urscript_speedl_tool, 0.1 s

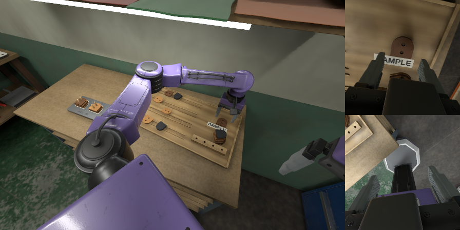R 254 270 51, 0 100 0, 64 0 -77, 94. L 255 529 420, 0 100 -1, 88 0 -48, 65. Base. Head 50 51. Camera 597, 0 78 63, 100 0 0

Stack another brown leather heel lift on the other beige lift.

speedl(in_tool([0.000, 0.000, 0.000, 0.00, 0.00, 0.00]), a=5) # right
rq_move(0) # right
speedl(in_tool([0.002, -0.008, 0.100, 0.00, 0.00, 0.00]), a=5) # left
rq_move(79) # left
set_base([0.000, 0.000, 0.00])
set_head([0.00, 0.00])
